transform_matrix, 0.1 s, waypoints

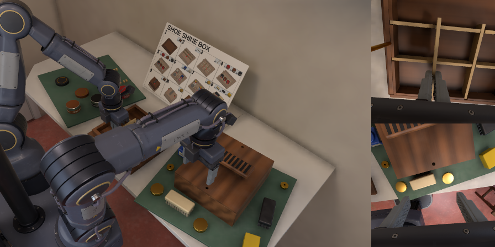R 332 -333 1124, 0 0 -100, -10 -100 0, 80. L 367 72 949, 1 0 -100, -3 -100 0, 4. Base. Camera -108 -627 1825, 55 44 -71, 66 -75 5
right matrix: 0.995 -0.098 -0.002 0.332 -0.098 -0.995 0.003 -0.333 -0.002 -0.003 -1.000 1.124; gripper: 0.080
left matrix: 1.000 -0.029 0.007 0.367 -0.029 -1.000 -0.002 0.072 0.007 0.002 -1.000 0.949; gripper: 0.004
base: 0.000 0.000 0.000

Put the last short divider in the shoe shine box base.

right matrix: 0.996 -0.091 -0.001 0.332 -0.091 -0.996 -0.001 -0.333 -0.001 0.001 -1.000 1.124
left matrix: 0.999 -0.038 -0.001 0.369 -0.038 -0.999 -0.002 0.073 -0.001 0.002 -1.000 0.945; gripper: 0.000
